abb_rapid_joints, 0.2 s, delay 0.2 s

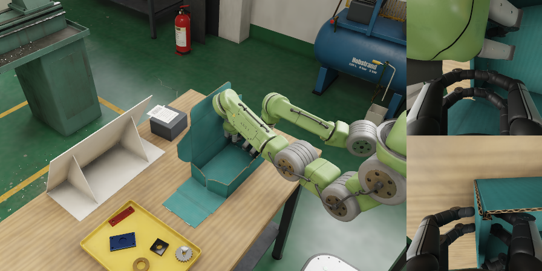R joints -19 -6 64 50 36 -115 -32, 561 -40 21, 24 4 -97, 1 100 5, 8, tips 18 -5 125, 18 18 131, -18 18 130, -18 -5 130. L joints -12 24 51 27 64 -114 -38, 623 -32 77, 3 -46 -88, 3 89 -46, 0, tips 18 5 129, 18 -4 129, -18 -5 130, -18 5 130. Torso joints 667. Base. Camera 74 871 1018, 47 -57 -67, -77 -63 0
T_ROB_R: MoveAbsJ [-19.2,-6.1,63.7,50.2,35.7,-114.6,-32.4], vmax, fine, tool0;
T_ROB_R: g_MoveTo 7.6;
T_ROB_R: Set_thumb [17.8,-5.4,124.6];
T_ROB_R: Set_index [18.4,18.2,130.8];
T_ROB_R: Set_middle [-18.4,18.1,129.5];
T_ROB_R: Set_ring [-18.4,-4.5,130.0];
T_ROB_L: MoveAbsJ [-12.0,24.2,51.2,26.5,64.4,-114.3,-38.0], vmax, fine, tool0;
T_ROB_L: g_MoveTo 0.0;
T_ROB_L: Set_thumb [18.1,5.4,128.7];
T_ROB_L: Set_index [18.4,-4.4,128.8];
T_ROB_L: Set_middle [-18.4,-4.8,130.1];
T_ROB_L: Set_ring [-18.4,5.1,130.3];
Set_torso [666.9];
Set_base [0.0,0.0,0.0];

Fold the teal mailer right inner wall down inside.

T_ROB_R: MoveAbsJ [-19.1,-6.1,63.8,50.1,36.0,-114.7,-32.5], vmax, fine, tool0;
T_ROB_R: g_MoveTo 11.0;
T_ROB_R: Set_thumb [17.8,-9.3,125.6];
T_ROB_R: Set_index [18.4,18.0,130.3];
T_ROB_R: Set_middle [-18.4,18.9,128.7];
T_ROB_R: Set_ring [-18.4,-8.8,129.3];
T_ROB_L: MoveAbsJ [-12.1,24.0,49.9,26.7,63.4,-113.1,-38.9], vmax, fine, tool0;
T_ROB_L: Set_thumb [18.3,-7.5,120.1];
T_ROB_L: Set_index [18.4,17.9,113.4];
T_ROB_L: Set_middle [-18.4,17.5,112.9];
T_ROB_L: Set_ring [-18.4,-17.2,113.0];
Set_base [-0.1,0.0,0.0];
